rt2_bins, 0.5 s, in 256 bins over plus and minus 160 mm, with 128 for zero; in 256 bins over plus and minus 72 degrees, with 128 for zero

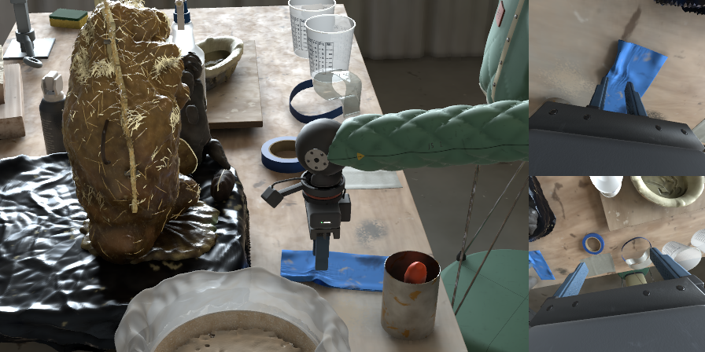R 702 80 352, 0 0 -100, 0 -100 0, 110. L 625 624 47, 1 -1 -100, 0 -100 1, 30. Camera 761 1793 911, -3 -86 -52, -100 5 -1

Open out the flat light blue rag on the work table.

0 128 128 128 128 128 128 0 95 129 130 128 128 120 176
